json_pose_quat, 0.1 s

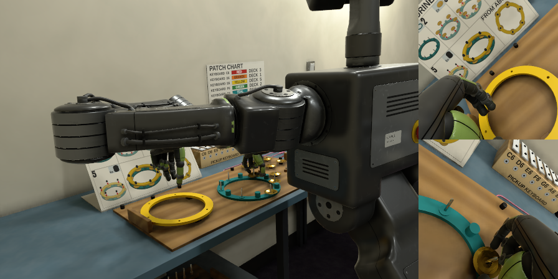R 534 -110 21, 0 0 -100, 100 2 0, 23, tips 16 20 107, 16 73 108, 6 44 68, -10 41 61, -21 40 55. L 402 268 141, 0 0 -100, -100 0 0, 37, tips 15 -21 124, 24 -73 125, 7 -73 125, -10 -40 66, -21 -39 60. Base. Camera -398 610 439, 84 -49 -22, -51 -86 -7
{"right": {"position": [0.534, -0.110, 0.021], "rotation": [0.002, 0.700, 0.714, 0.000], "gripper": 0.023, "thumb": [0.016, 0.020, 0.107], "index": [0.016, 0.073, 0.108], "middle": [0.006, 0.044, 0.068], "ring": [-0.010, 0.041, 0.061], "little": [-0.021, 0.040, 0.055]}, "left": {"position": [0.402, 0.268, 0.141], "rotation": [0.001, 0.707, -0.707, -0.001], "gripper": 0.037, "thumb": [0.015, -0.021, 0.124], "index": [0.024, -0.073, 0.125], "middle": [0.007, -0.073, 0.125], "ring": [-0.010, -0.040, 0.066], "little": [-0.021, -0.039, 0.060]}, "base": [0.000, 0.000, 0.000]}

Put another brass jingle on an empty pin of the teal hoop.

{"right": {"position": [0.534, -0.110, 0.023], "gripper": 0.008, "thumb": [0.016, 0.022, 0.106], "index": [0.017, 0.069, 0.107], "ring": [-0.011, 0.041, 0.060]}, "left": {"gripper": 0.038, "thumb": [0.015, -0.020, 0.124], "index": [0.023, -0.073, 0.125]}}
